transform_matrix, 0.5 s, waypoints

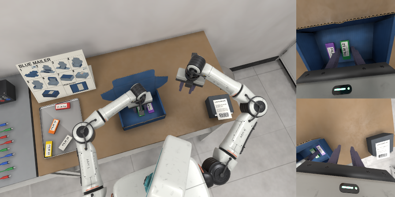R 461 -296 162, 0 0 -100, -58 -82 0, 40. L 480 -48 18, 0 0 -100, 1 100 0, 47. Base. Camera 97 40 1181, 35 -12 -93, -31 -95 1
right matrix: 0.815 -0.579 0.002 0.461 -0.579 -0.815 -0.002 -0.296 0.003 0.001 -1.000 0.162; gripper: 0.040
left matrix: -1.000 0.006 0.001 0.480 0.006 1.000 -0.003 -0.048 -0.001 -0.003 -1.000 0.018; gripper: 0.047
base: 0.000 0.000 0.000

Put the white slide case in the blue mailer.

right matrix: 0.824 -0.567 0.003 0.462 -0.567 -0.824 -0.003 -0.295 0.004 0.000 -1.000 0.161
left matrix: -1.000 0.006 -0.002 0.480 0.006 1.000 -0.004 -0.046 0.002 -0.004 -1.000 0.070; gripper: 0.048
